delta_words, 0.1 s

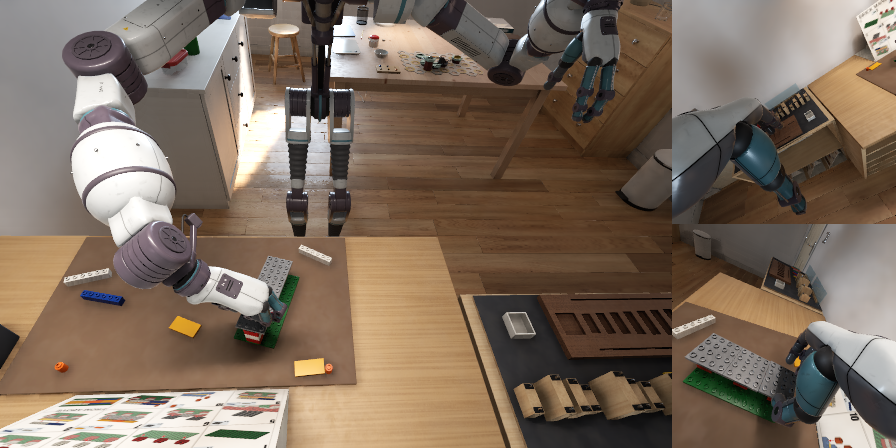R -134 646 319, 4 99 9, 97 -1 -23, 38, tips 22 18 144, 22 98 145, 9 54 93. L 552 336 721, 0 100 0, -6 0 100, 119, tips 21 13 152, 30 -130 154, 6 -130 154. Base. Camera 748, 4 74 67, 100 -6 0

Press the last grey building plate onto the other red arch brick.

R down 2 tipaway 0 close 10t502508489i503492490m500500500 L right 0 B500500500
